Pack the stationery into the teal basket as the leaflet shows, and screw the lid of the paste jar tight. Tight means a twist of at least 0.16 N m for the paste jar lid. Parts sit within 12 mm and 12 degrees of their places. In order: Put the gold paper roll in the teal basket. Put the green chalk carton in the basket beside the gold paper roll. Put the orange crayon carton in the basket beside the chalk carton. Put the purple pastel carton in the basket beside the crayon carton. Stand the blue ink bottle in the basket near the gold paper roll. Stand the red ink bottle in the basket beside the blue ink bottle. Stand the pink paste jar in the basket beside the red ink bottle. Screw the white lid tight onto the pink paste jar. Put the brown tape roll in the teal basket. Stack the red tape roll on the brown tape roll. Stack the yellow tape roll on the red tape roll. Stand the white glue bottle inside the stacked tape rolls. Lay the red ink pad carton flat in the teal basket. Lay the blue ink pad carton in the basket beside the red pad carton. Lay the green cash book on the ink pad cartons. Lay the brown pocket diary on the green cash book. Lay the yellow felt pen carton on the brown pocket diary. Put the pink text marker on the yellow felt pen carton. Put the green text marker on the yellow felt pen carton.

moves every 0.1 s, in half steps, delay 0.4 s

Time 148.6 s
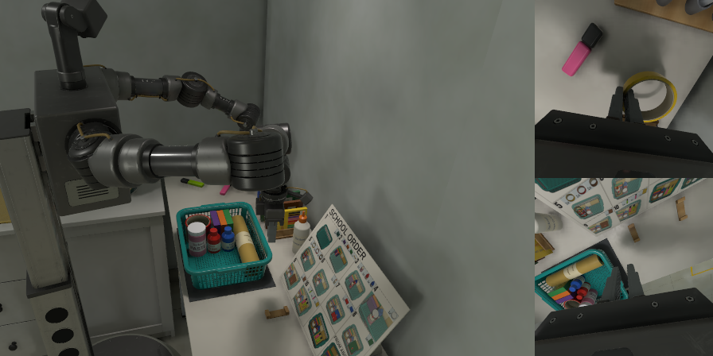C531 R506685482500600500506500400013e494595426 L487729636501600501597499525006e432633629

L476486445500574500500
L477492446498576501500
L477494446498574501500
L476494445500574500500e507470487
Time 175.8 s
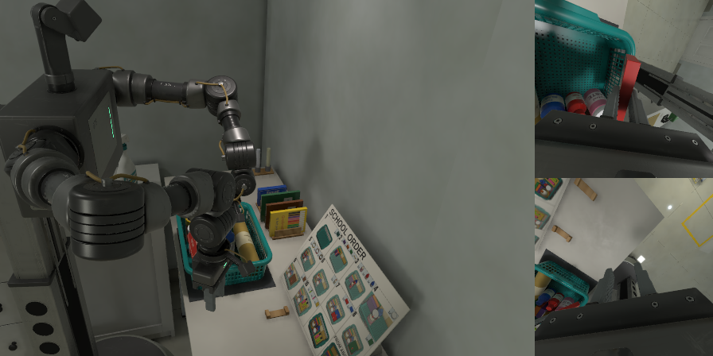C531 R474685424500600500467500406036e442594377 L454707510445582485421443477017e465618571

L501506502
L501514502
L501528502
L501538502
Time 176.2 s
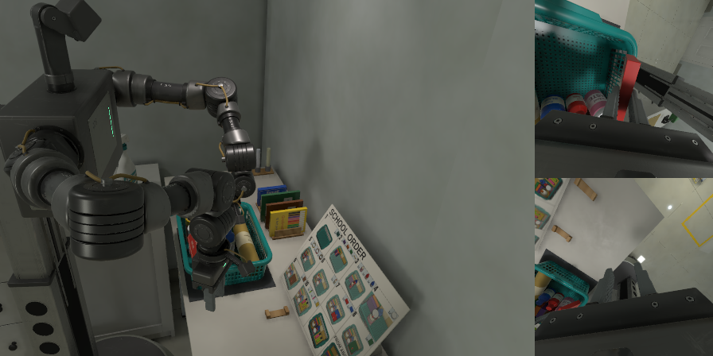C531 R474685424500600500467500406036e442594377 L454708510445582485421443477017e465619571

L501548502
L501552502
L501554502
L500550500
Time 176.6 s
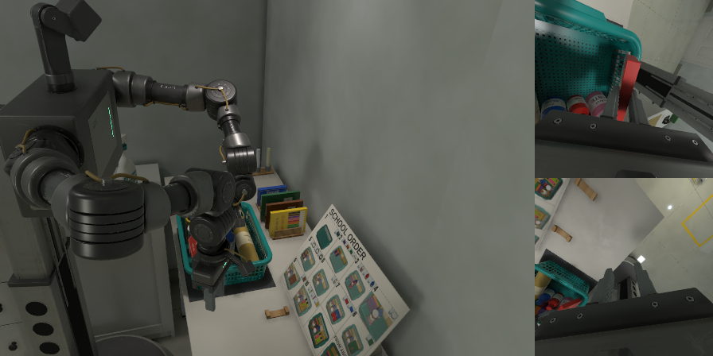C531 R474685425500600500467500406036e442594377 L454712511445582485421443477017e465621570

L499546498499502498500
L499538498
L500530500500500500500
L498522501
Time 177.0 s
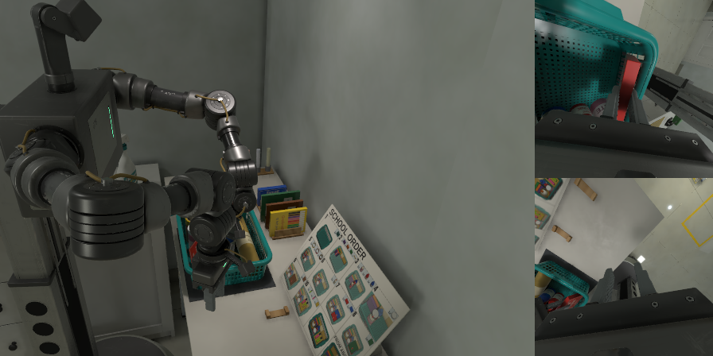C531 R474685425500600500467500406036e442594377 L455721511445582485421443477017e464628567

L500514500
L500508500
hold
hold
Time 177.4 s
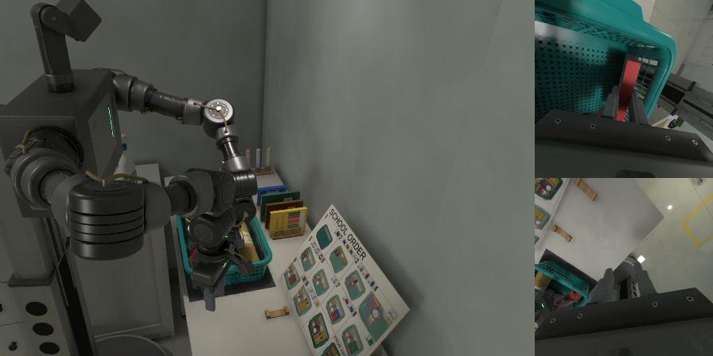C531 R474685424500600500467500406036e442594377 L455730511445582485421443477017e463633564

L500502500500500500533
hold
hold
hold
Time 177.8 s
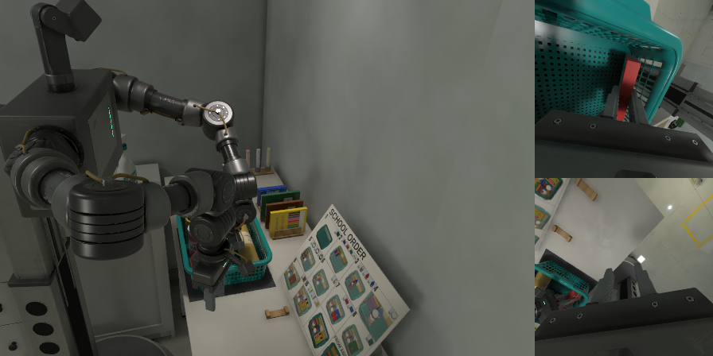C531 R474685425500600500467500406036e442594377 L455732511445582485421443477017e463635563

L498498501
hold
L501500502
L504504503
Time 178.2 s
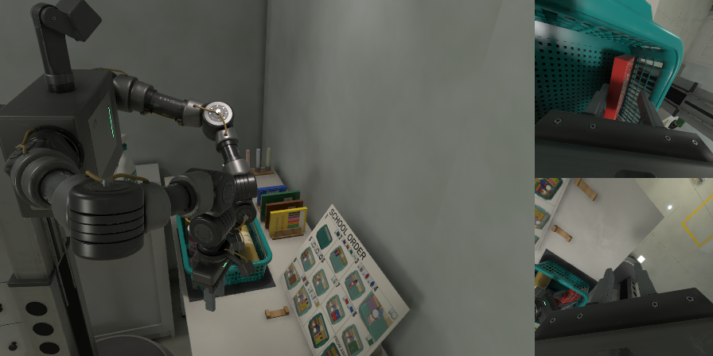C531 R474685424500600500467500406036e442594377 L455732511445582485421443477050e462635563

L506508504
L511514504
L516520505
L521524505
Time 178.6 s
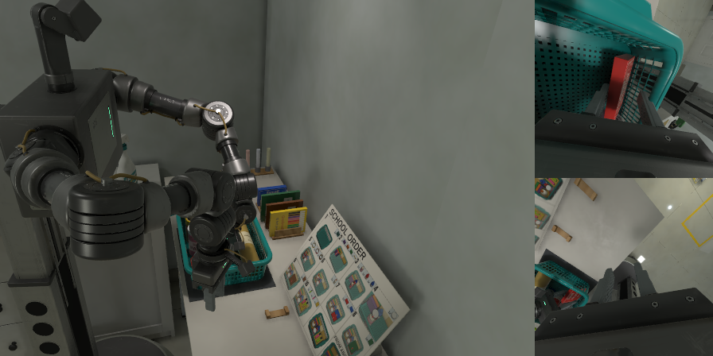C531 R474685425500600500467500406036e442594377 L455732511445582485421443477050e463635563

L521522505
L513518504
L504514503
L496506500
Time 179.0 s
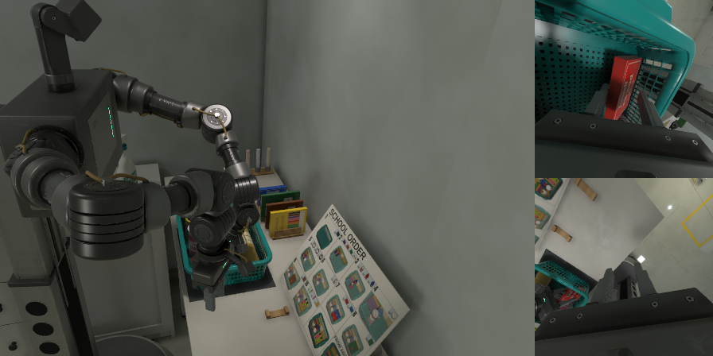C531 R474685425500600500467500406036e442594377 L457735512445582484421443477050e462637562

L490502498
L492500497
L495500498
hold
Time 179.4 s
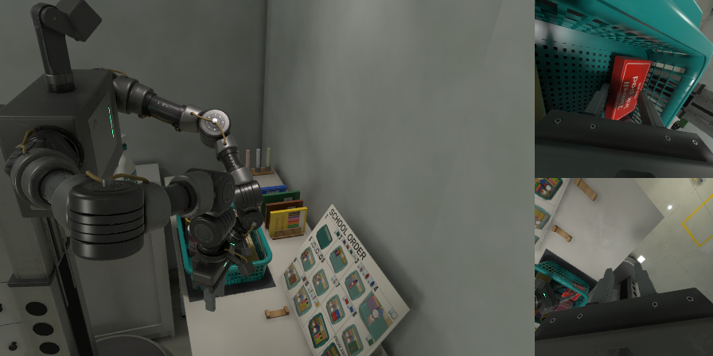C531 R474685424500600500467500406036e442594377 L460739512445582485421442477050e461640559

hold
L500496500
L504492500
L511484504
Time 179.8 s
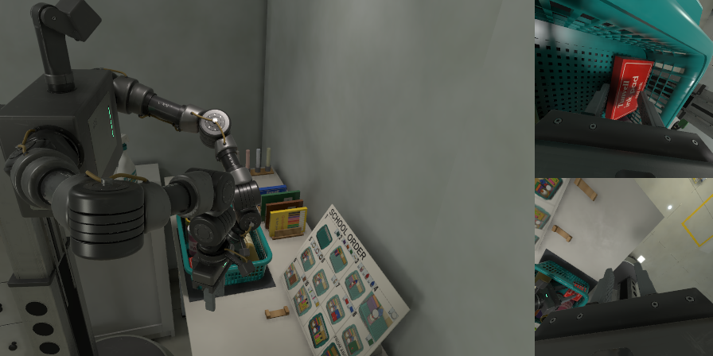C531 R474685425500600500467500406036e442594377 L458739512445582485421443477050e461640559

L517474507
L527458509
L532440511
L528418511
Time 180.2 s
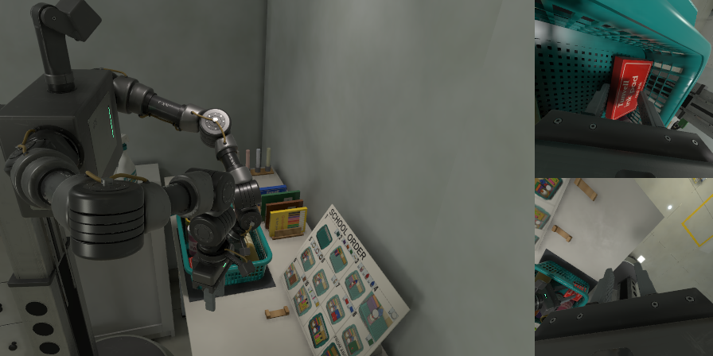C531 R474685425500600500467500406036e442594377 L459738512445582485421443477050e461639559

L517408516504496498500
L523412540512484496500
L532428571520472495500
L544454599527462491500
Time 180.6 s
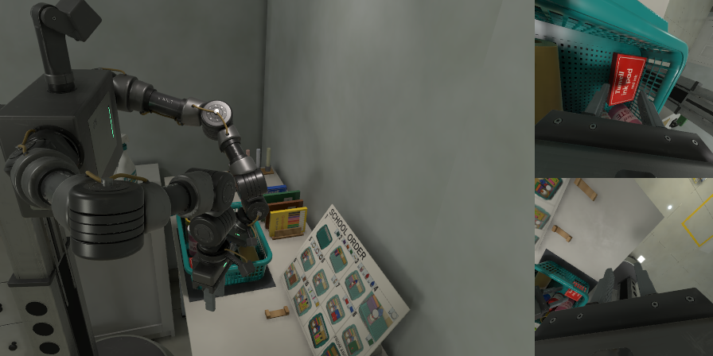C531 R474685424500600500467500406036e442594377 L464728514445582485421443477050e462633560

L549476614530456489500
L553492617530454489500
L554498616528452488500
L554498611527452486500
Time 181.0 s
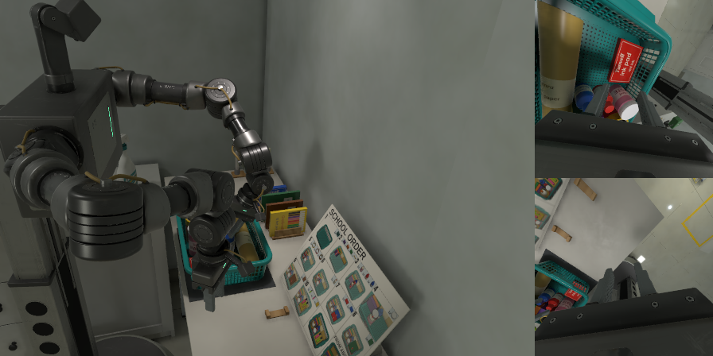C531 R474685424500600501467501406036e442594377 L470712524450585486423449462050e465619571

L555496613526450485500
L556496615523450484500
L553496617521450485500
L551496618521448485500
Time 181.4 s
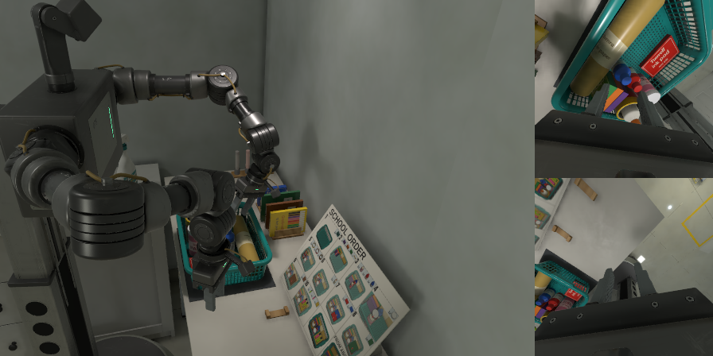C531 R474685425500600500467500406036e442594377 L479710544460591488436463433050e465614588

L551498613519448484500
L553498612516446483500
L553498612515446481500
L553496614513448482500
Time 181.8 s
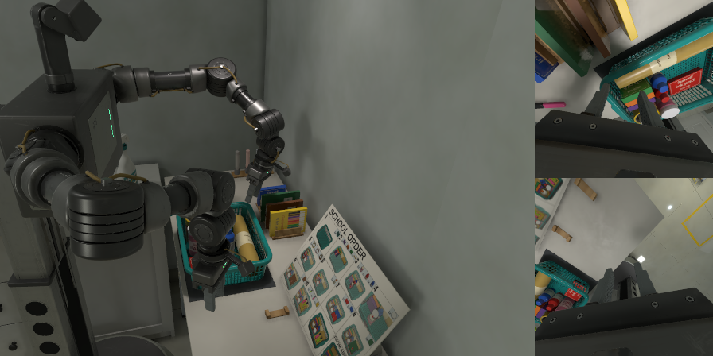C531 R474685425500600500467500406036e442594377 L491709570475597493465484408050e462612602

L553498610511450481500
L544520595508458485500
L532544571505468488500
L516552541503482492500
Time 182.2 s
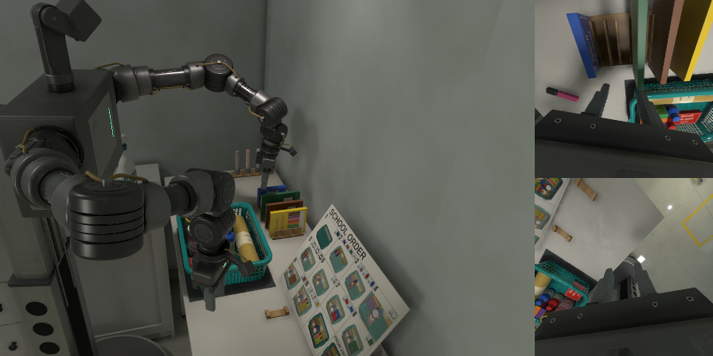C531 R474685425500600501467501406036e442594377 L502708594489599497502497400050e458612614

L508542516
L503522501
L499508498
L499500498
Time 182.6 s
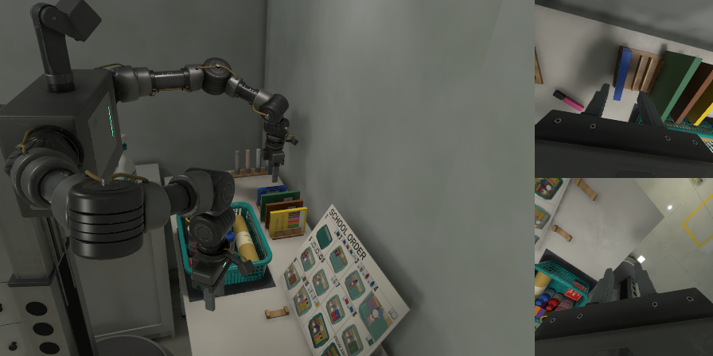C531 R474685425500600500467500406036e442594377 L510714611499600500529500404050e455617619

hold
hold
L500508500500502500486
L497516499
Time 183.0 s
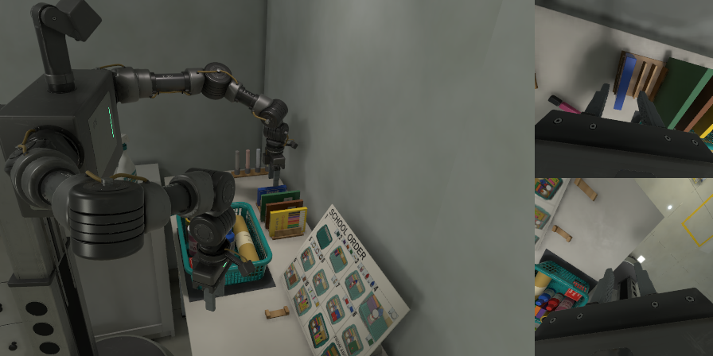C531 R474685425500600500467500406036e442594377 L511718612500600500530500405050e455621619

L495530498500502500500
L494540496500502500500
L496544497
L500540500
L501528502
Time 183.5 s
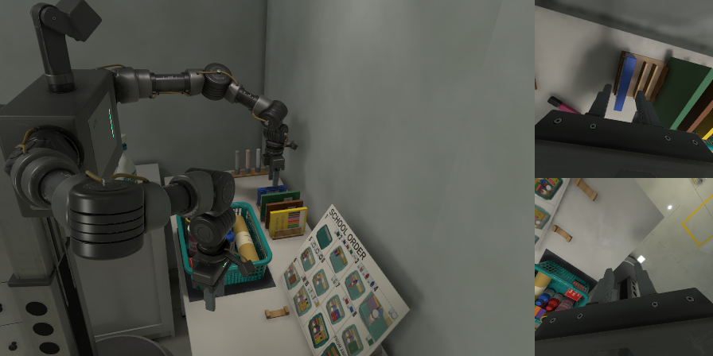C531 R474685425500600500467500406036e442594377 L510720612500600500529500404036e455622619

L500516500
hold
L497502499
hold
